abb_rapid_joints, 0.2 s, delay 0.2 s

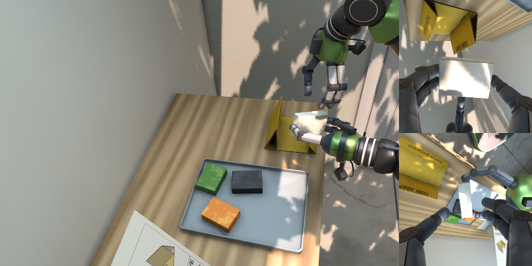R joints -22 22 114 -10 -105 -133, 540 0 232, -6 36 -93, -91 36 20, 52, tips 0 -34 145, 12 34 147, -12 35 147. L joints -40 -15 116 -79 -60 -41, 525 33 165, 89 -31 -34, 41 86 30, 75, tips 0 46 145, 12 -46 147, -12 -46 146. Torso joints 685. Base. Camera 219 551 774, 59 -38 -71, -67 -73 -16
T_ROB_R: MoveAbsJ [-22.1,22.1,114.2,-9.7,-104.7,-133.2], vmax, fine, tool0;
T_ROB_R: g_MoveTo 51.7;
T_ROB_R: Set_thumb [0.0,-34.4,145.1];
T_ROB_R: Set_index [11.5,34.2,146.9];
T_ROB_R: Set_middle [-11.5,34.7,147.1];
T_ROB_L: MoveAbsJ [-39.8,-15.3,115.8,-79.4,-59.7,-41.0], vmax, fine, tool0;
T_ROB_L: g_MoveTo 75.1;
T_ROB_L: Set_thumb [0.0,46.1,145.1];
T_ROB_L: Set_index [11.5,-46.2,146.7];
T_ROB_L: Set_middle [-11.5,-46.0,146.2];
Set_torso [684.7];
Set_base [0.0,0.0,0.0];

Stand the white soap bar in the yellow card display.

T_ROB_R: MoveAbsJ [-24.1,19.7,111.1,-10.5,-100.3,-130.9], vmax, fine, tool0;
T_ROB_R: g_MoveTo 46.2;
T_ROB_R: Set_thumb [0.0,-30.4,146.1];
T_ROB_R: Set_index [11.5,29.1,146.9];
T_ROB_R: Set_middle [-11.5,29.7,147.1];
T_ROB_L: g_MoveTo 60.7;
T_ROB_L: Set_thumb [0.0,24.8,142.4];
T_ROB_L: Set_index [11.5,-28.6,145.6];
T_ROB_L: Set_middle [-11.5,-27.8,144.8];
Set_base [0.0,-0.2,0.0];
